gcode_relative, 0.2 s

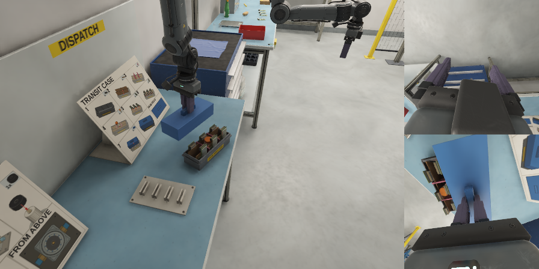R 4 -448 174, 0 1 -100, -99 14 0, 15. L 461 363 211, 0 0 -100, 0 -100 0, 94. Base. Camera 461 -1116 708, -39 66 -64, 86 50 -1

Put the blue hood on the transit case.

T1 G91 G1 X29.9 Y-5.6 Z0.6 A0.0 B0.0 C0.0 S8.8
